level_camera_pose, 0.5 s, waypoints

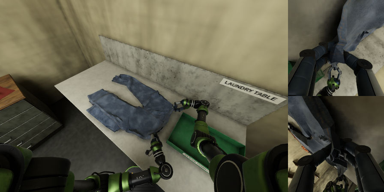R 275 747 502, -74 67 5, 57 67 -46, 0, tips 0 -7 145, 12 5 148, -12 5 147. L 80 745 254, 2 59 81, -56 -66 50, 0, tips 0 5 145, 12 -7 147, -12 -7 148. Base. Head 0 49. Camera 803, 0 75 66, 100 0 0
R569687375426567505557567454000t500500500i500500500m500500500 L520686313502559581444434550000t500500500i500500500m500500500 B500500500 E500500

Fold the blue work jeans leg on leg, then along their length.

R569690376426567505557568454000t500526485i500477487m500480489 L520690312502559581445434550000t500474484i500523488m500523488
